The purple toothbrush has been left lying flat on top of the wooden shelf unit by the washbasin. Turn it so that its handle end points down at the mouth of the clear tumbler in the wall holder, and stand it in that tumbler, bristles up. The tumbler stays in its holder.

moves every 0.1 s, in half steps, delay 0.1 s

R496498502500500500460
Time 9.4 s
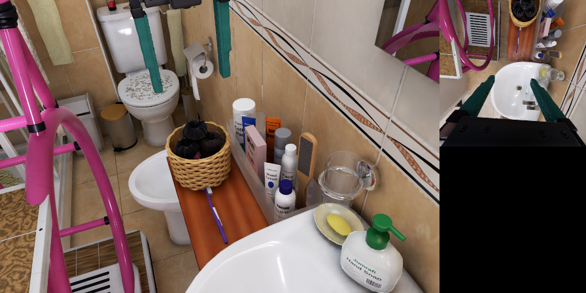C541 R489553348500600500595500531080e402457318

R495514516500500500460
R492540540502500501460
R490564559
R488578565503500499474
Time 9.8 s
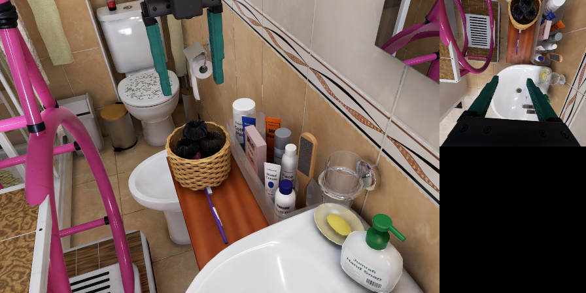C541 R489561355499600501595501531040e405459321

R488586563504500500500
R490588559504500500500
R490592555
R489594552504498500500
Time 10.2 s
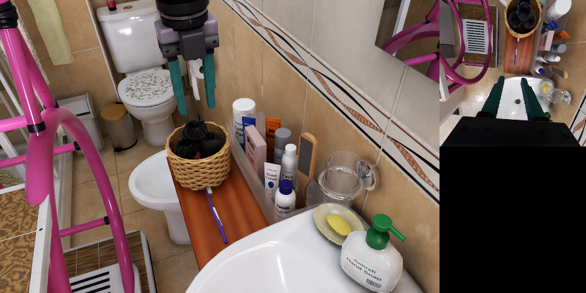C541 R487580368498600503595501531036e413465328

R491596546
R491598541504500500500
R492600540
R494600534503500499500
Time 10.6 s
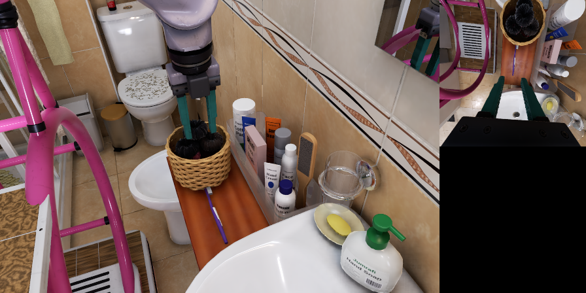C541 R486602377497600505595501531036e423475335

R494602529503500499500
R494604525504500500500
R494604522
R494604517
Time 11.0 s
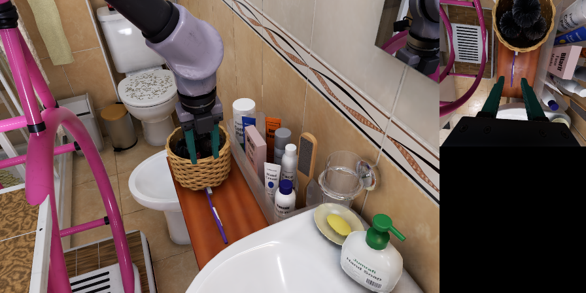C541 R485622381497600507595501532036e431484340

R496598514
R498590508501500498500
R497574505
R498560503
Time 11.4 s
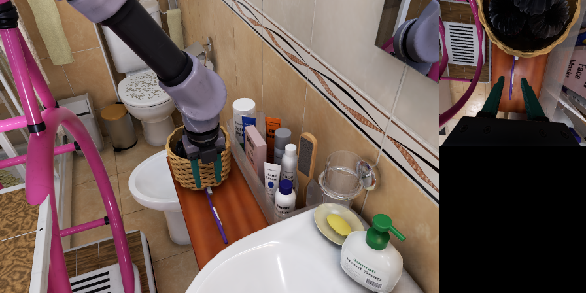C541 R485642384497600508595501532036e439498346

R499540502
hold
hold
R497498501
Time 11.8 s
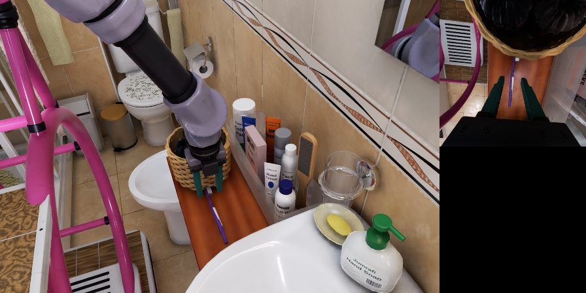C541 R485649384497600508595500532036e443504348

hold
hold
R496498502
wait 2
R496502502
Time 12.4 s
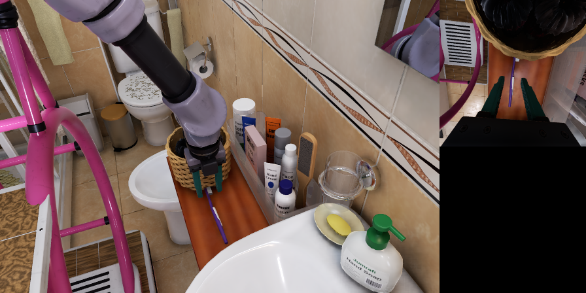C541 R484649384497600508595500532036e443504348

R494522506
R495542509
R495550509
R496546507
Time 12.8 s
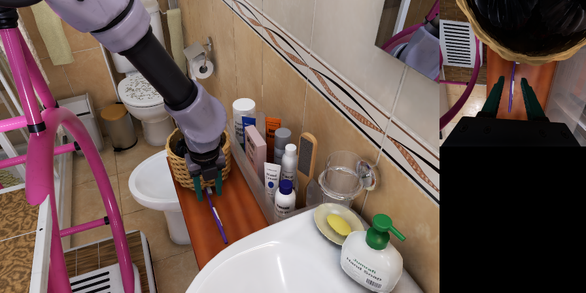C541 R484657386497600508595500532036e445510350

R498536503
R497526501
R497514501
hold
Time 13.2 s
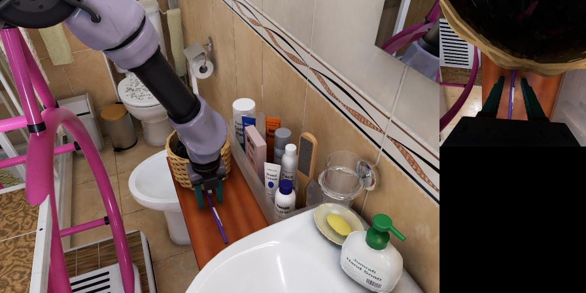C541 R484663386497600508595500532036e446515352

hold
hold
R497498501500500500464
hold
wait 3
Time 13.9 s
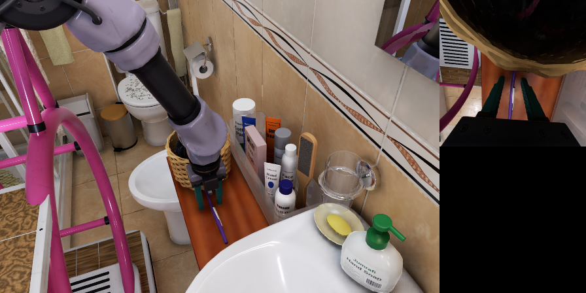C541 R484663386497600508595500532013e446515352

hold
R502486497501502498500
R508466491505506496500
R513448489510510492500
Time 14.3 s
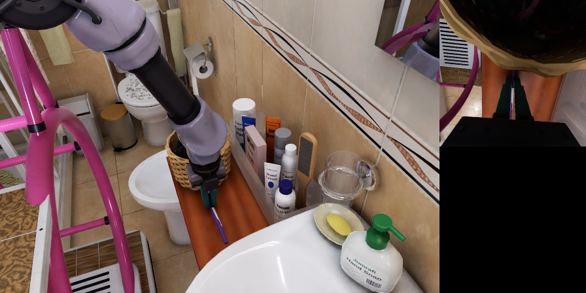C541 R484662386497600508595500531007e446514351

R519436493516516489500
R519438495518518485500
R515448498517516487500
R509464501511510493500
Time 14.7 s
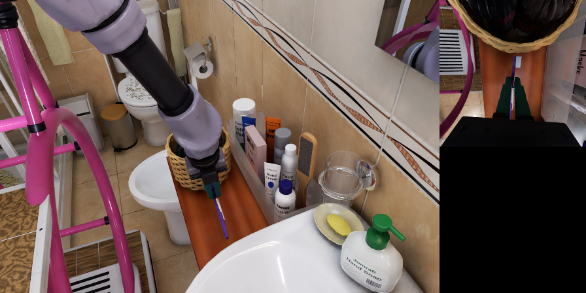C541 R488649384508598520597488519007e444501340

hold
R499496502
hold
hold
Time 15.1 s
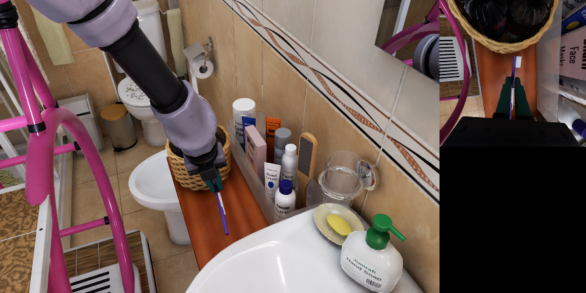C541 R489645383511597523598485516007e444500338

R506468501507508492500
R518436501516516486500
R524418498522522483500
R527416498525522482500
R530412497523522481500
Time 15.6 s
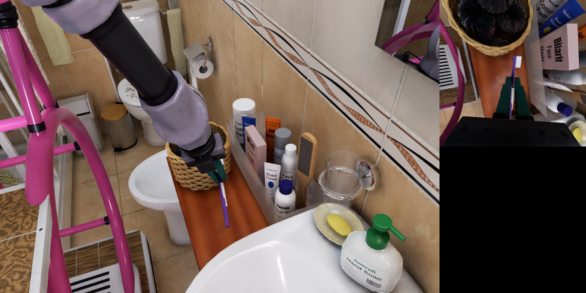C541 R494632383524592532597475501007e441489326

R534412495523524481500
R536412494525524482500
R540414492525522482500
R541416490523522481500e486478442
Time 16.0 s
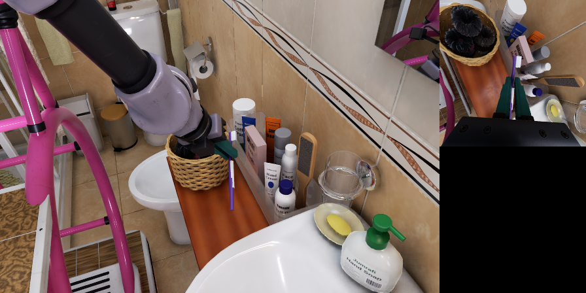C541 R502613382542581542591464479007e437482311

R542418488523522481500e485480451
R542420486523522481500e488486451
R544422485525524482500
R545426483525524482500
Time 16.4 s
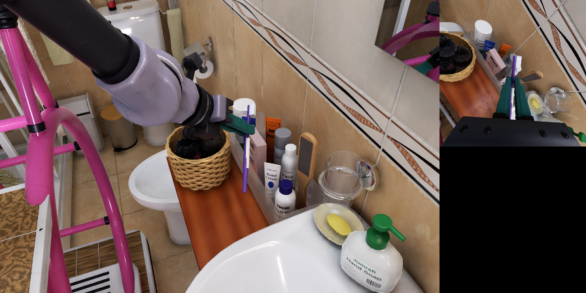C541 R510598379557569546582458460007e434478304

R544428482523522481500
R545430480523522481500
R547434480523524481500
R549440478523524481500e508510484
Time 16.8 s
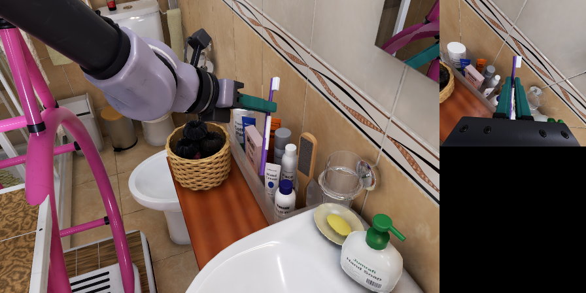C541 R522581374574550544566458437007e432477294

R547446477523524481500e511512486
R544450478523524481500e517520484
R545454476523524481500e523524486
R544460473524524480500e526530488
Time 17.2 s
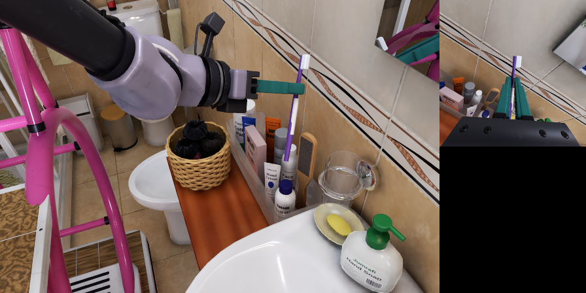C541 R532570369587532537548463420007e435480291

R543466475524522480500
R543472475523522481500
R542478474522524483500
R535486477520522482500
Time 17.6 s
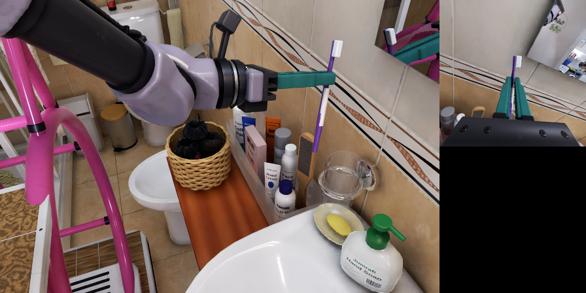C541 R541564364595516527531472409007e439486289

R531492479518520483500
R527496483516516486500
R519498488512512491500
R509498494506508494500
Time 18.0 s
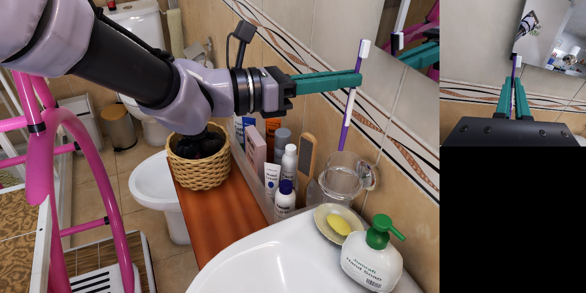C541 R549562359599503514515482403007e446495289

hold
hold
hold
hold
R495516497504498498505
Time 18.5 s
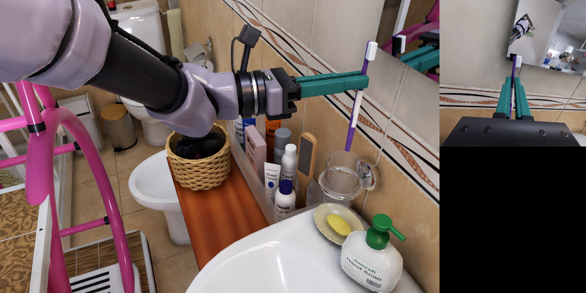C541 R550562358599500511511484402007e448498289

R494536494507498497500e523546477
R494552494507500497500e534572467
R494558499507500497500e537588462
R496562500e534592464
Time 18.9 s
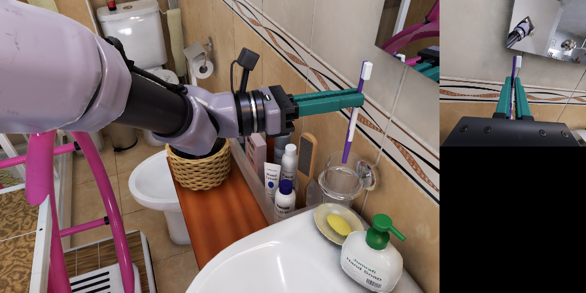C541 R550572357599498511511489401007e454511282

R498560503
R500554504
R500548504e517558492
R498540503e514562481
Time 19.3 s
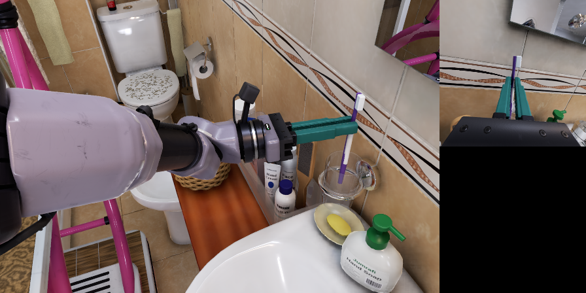C541 R550584357599497512511489401007e459525280

R496532502
R497522505
R498516503
R499508502
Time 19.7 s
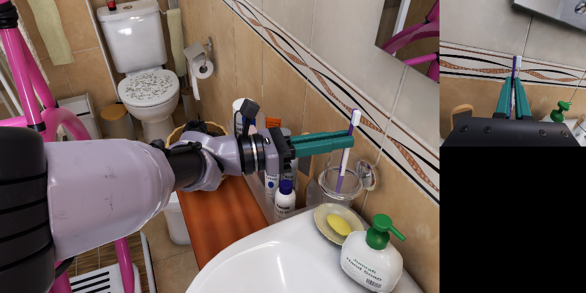C541 R550590357599497511511489401007e460532278

hold
hold
R496498502502500501538
hold
hold
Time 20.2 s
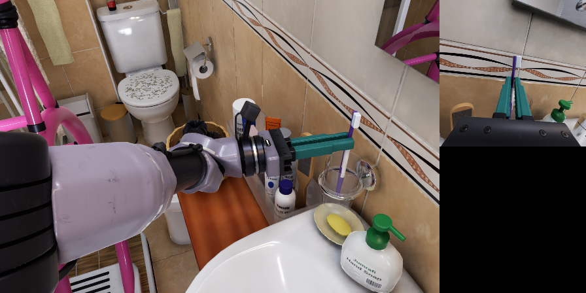C541 R550590357599497511511490401007e460532278

hold
hold
hold
R493498500
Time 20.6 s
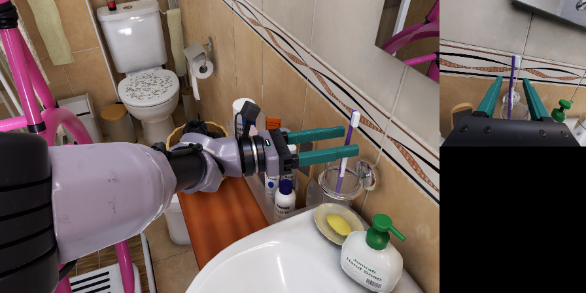C541 R550591357599498511511490401045e460532278

R473492498
R449484495
R432474492
R427468493e488482474
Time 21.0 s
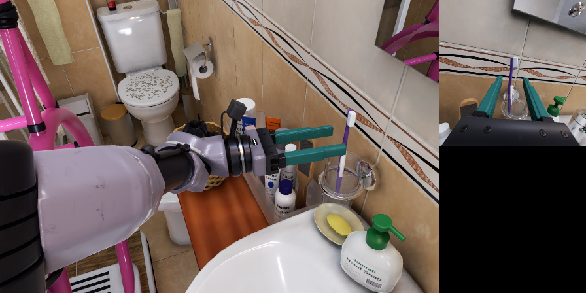C541 R541588356599498512511490401045e459531274

R431466493499500497500e488480477
R438466495e489500468
R448470494e492520460
R457474497e493516470
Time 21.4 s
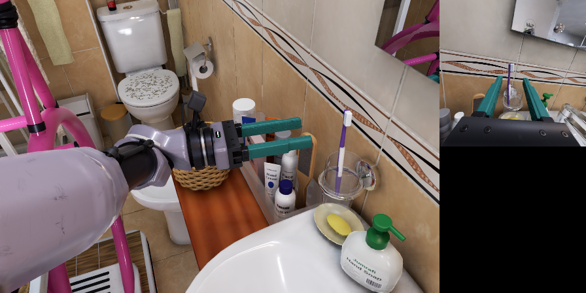C541 R528581355599497512511490401045e456530266

R475484499e497506486
hold
hold
hold
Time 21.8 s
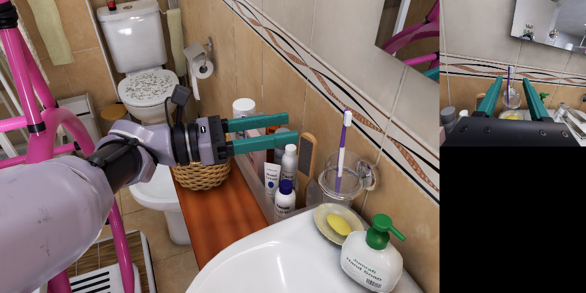C541 R525579354599497512511490401045e456531265

hold
hold
hold
hold
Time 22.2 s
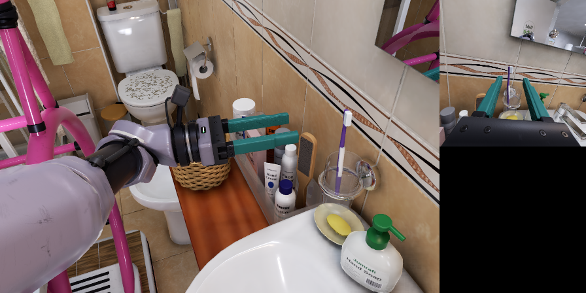C541 R525579354599497512511490401045e456531265

hold
hold
hold
hold
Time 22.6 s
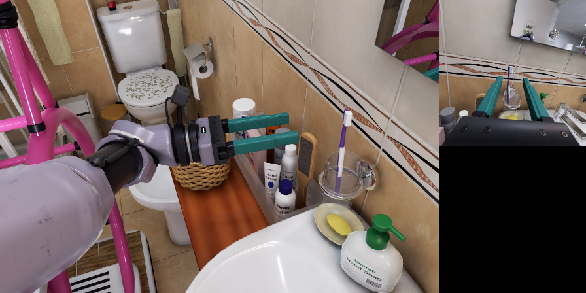C541 R525579354599497512511490401045e456531265

done
